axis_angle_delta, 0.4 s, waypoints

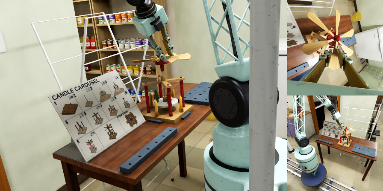R 395 -481 328, -12 -52 -85, -60 -64 48, 29. Base. Camera -14 801 579, 37 -87 -31, -93 -36 -11

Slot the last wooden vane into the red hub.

position: 0.0 0.0 -1.0; rotation: 0.41 -0.67 0.62 0.1; gripper: 0.1
base: 0.0 0.0 0.0
